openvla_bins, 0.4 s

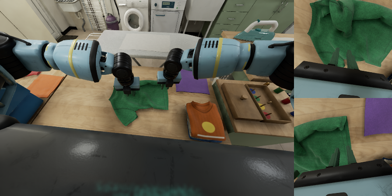R 106 -64 576, -1 38 92, 100 -2 2, 22. L -91 -22 541, -1 45 90, 100 -2 2, 24. Base. Head 6 57. Camera 1330, 0 -54 -84

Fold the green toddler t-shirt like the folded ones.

128 128 128 128 128 128 50 128 128 128 128 128 128 55 90 121 128 128 128
